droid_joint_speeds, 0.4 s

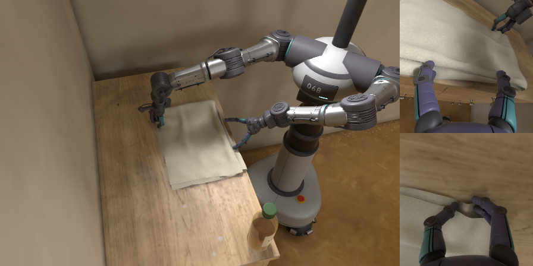R joints 105 15 -56 40 -128 68 -110, 428 -434 893, 13 -12 -98, -46 -88 5, 18, tips 0 -16 96, 8 13 97, -8 14 97. L joints 106 -7 61 94 21 33 39, 351 -185 912, 51 -72 -47, -63 -68 37, 83, tips 0 49 96, 8 -48 97, -8 -48 97. Torso joints 266. Camera 1003 78 1790, -54 -32 -78, -51 86 0

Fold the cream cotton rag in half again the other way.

[0.02, 0.00, 0.01, 0.03, 0.01, -0.02, -0.05, 1.00, 0.000, 0.052, -0.032, 0.000, -0.045, -0.021, 0.000, -0.044, -0.019, 0.00, 0.01, 0.00, 0.01, 0.00, 0.00, 0.00, 0.00, 0.000, 0.000, 0.000, 0.000, 0.000, 0.000, 0.000, 0.000, 0.000, 0.000]
